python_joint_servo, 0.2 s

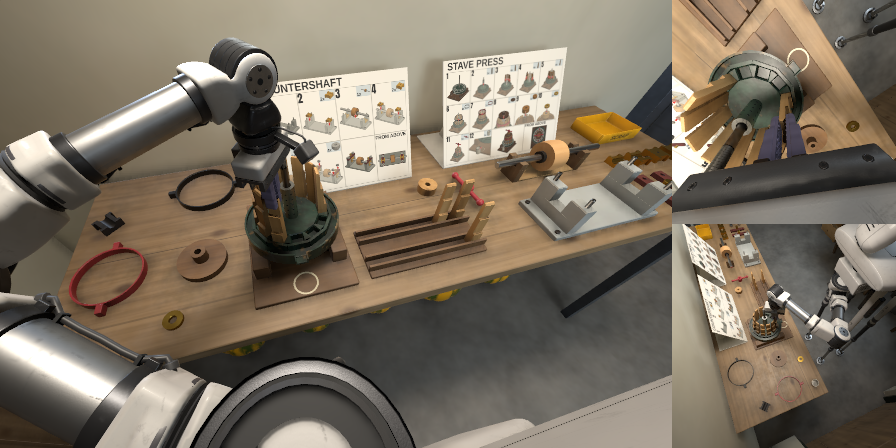R joints -61 104 73 118 70 98 58, 639 -8 1044, 0 0 -100, -87 49 0, 8. Torso joints 629. Base. Camera 245 -20 1417, 63 -17 -76, -26 -96 0
arm.servo_j([-1.060, 1.814, 1.271, 2.067, 1.216, 1.711, 1.015])
arm.gripper.move(0.008)
torso.move(0.629)
base.move(0.000, 0.000, 0.000)

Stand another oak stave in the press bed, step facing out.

arm.servo_j([-1.060, 1.813, 1.273, 2.067, 1.218, 1.710, 1.014])
arm.gripper.move(0.022)
